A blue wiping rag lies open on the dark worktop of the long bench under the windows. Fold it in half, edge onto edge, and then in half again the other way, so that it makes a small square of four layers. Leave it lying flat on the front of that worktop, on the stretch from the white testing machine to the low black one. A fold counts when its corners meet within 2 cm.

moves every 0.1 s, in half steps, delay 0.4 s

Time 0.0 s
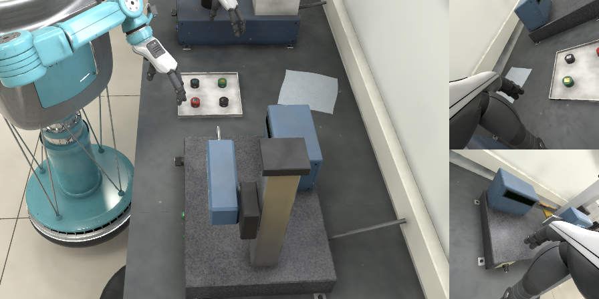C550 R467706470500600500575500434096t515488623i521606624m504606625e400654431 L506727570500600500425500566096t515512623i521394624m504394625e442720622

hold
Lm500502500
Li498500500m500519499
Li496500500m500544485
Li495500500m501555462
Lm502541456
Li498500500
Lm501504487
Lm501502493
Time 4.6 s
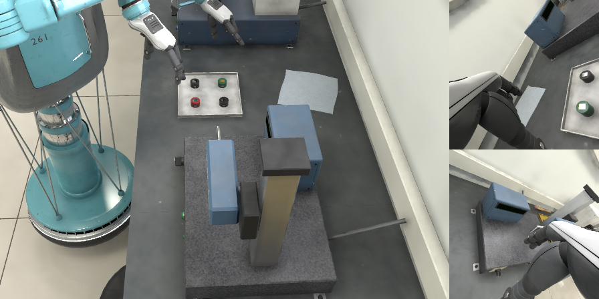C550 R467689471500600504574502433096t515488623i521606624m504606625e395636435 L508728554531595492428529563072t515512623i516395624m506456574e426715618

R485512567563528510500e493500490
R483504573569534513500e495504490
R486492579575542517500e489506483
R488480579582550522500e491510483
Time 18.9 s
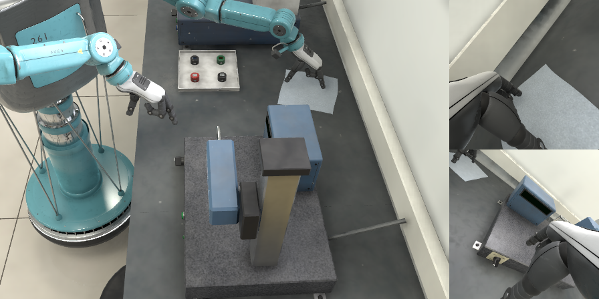C550 R460713450500600500597500477072t515488623i515605624m506544574e378646414 L573756533499600501403499523072t515512623i515394624m506456574e482699561

hold
L500502500
L500504500
L500506500
L500506500
L500506498
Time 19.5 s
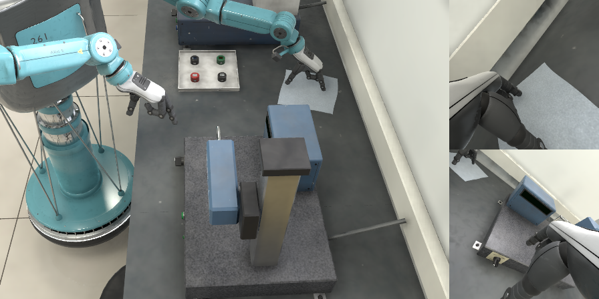C550 R460713451500600500597500477072t515488623i515605624m506544574e378646414 L573756533500600501403499523072t515512623i515394624m506456574e482699561

L500504498
L500504500
L500506500
L500506500498502500500
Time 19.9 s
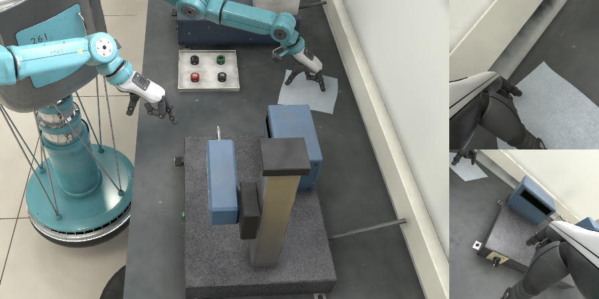C550 R460713450500600500597500477072t515488623i515605624m506544574e378646414 L573757533500600501403499523072t515512623i515394624m506456574e482698561

L498506500
L500506502500500498500
L500506500
hold
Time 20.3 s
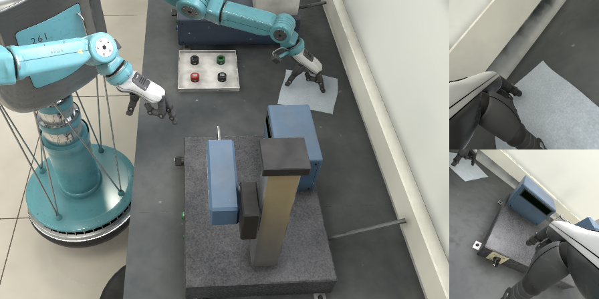C550 R460713450500600500597500477072t515488623i515605624m506544574e378646414 L573758533500600501403499523072t515512623i515394624m506456574e482698560

L500504500
L500504500t501500500
hold
hold
